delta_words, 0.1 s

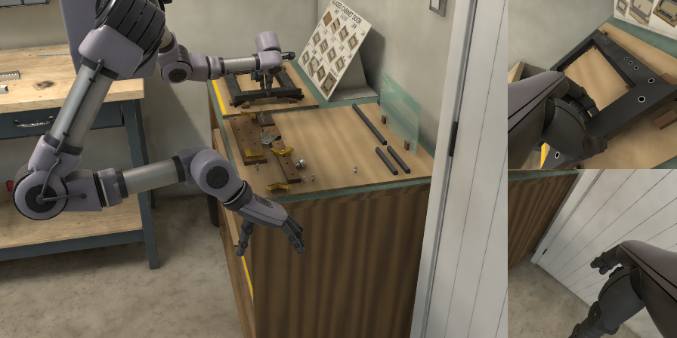R 0 750 955, 1 100 -10, 97 2 23, 96, tips 15 -12 123, 26 105 124, 5 106 125, -16 106 122, -40 102 103. L 15 779 1871, 0 100 0, 19 0 -98, 30, tips 15 -24 124, 22 -68 125, 5 -68 125, -12 -43 55, -28 -40 51. Base. Camera 843, -2 51 86, 100 4 0

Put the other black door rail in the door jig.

R right 0 L right 2 down 4 near 3 tipaway 0 close 15t505460483i498521493m500521491r500500500l500500500 B500500500
